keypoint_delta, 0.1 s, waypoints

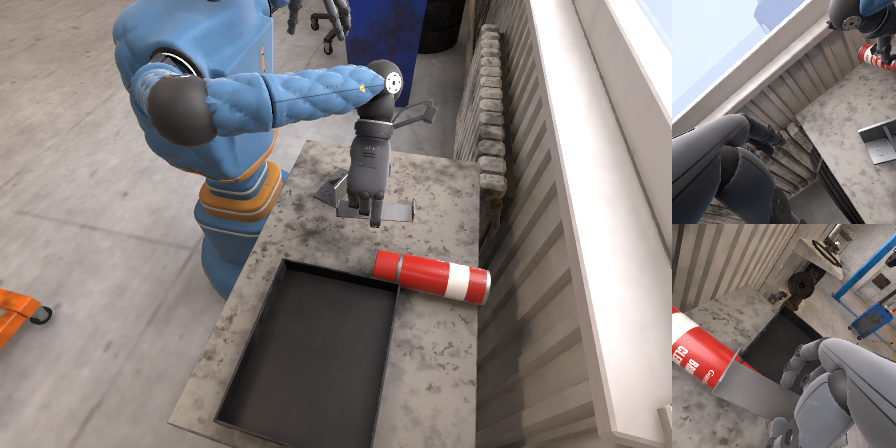R 46 493 414, -1 100 -2, -25 -2 -97, 20, tips 17 21 108, 26 70 109, 6 45 64, -14 43 57. L -57 330 804, 0 100 0, -97 0 26, 96, tips 17 13 122, 29 -106 123, 6 -107 125, -18 -107 121. Camera 1439, -4 79 62, 100 5 0

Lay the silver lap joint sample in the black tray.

R468501452496500484504500513t501506498i499493498m500499500r500499500 L499500500501499500501499500
